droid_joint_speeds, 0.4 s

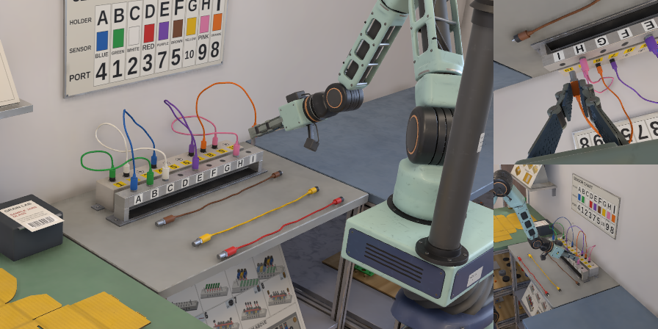R joints 45 37 21 129 -25 -36 -4, 589 -163 141, 83 -1 -56, 4 100 3, 15. Torso joints 352. Base. Camera -614 1305 855, 59 -70 -39, -74 -67 9

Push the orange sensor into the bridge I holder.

[0.03, 0.27, -0.04, -0.25, -0.19, -0.11, -0.06, 1.00, 0.000, 0.000, 0.000, 0.000]
